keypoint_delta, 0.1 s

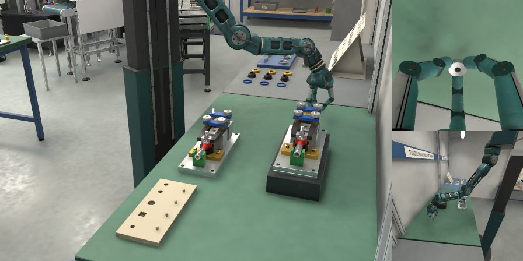R 466 641 1545, 0 100 0, -90 0 44, 20, tips 0 -18 151, 16 9 151, -16 9 151. Base. Camera 699, -1 43 90, 100 2 0

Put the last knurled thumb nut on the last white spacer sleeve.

R498498502487501507514501493t500519490i476486484m525485484 B473500483
